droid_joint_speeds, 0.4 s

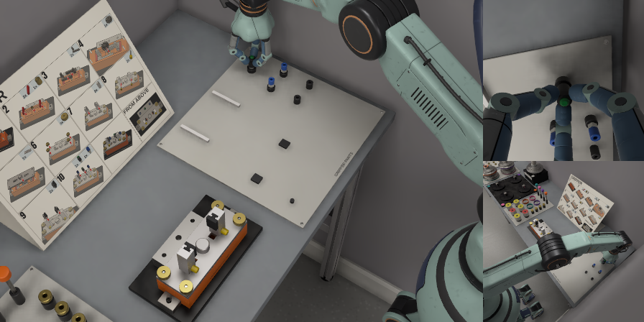R joints 19 59 48 2 66 111, 632 -217 42, 0 0 -100, -65 -76 0, 12, tips 0 -14 146, 13 7 146, -11 6 147. Torso joints 287. Base. Camera 47 704 1153, 32 -49 -81, -83 -56 0

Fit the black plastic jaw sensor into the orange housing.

[-0.03, -0.21, 0.09, -0.01, 0.12, -0.11, 1.00, 0.000, 0.000, 0.000, 0.000, 0.000, 0.000, 0.000, 0.000, 0.000, 0.000, 0.000, 0.000, 0.000]
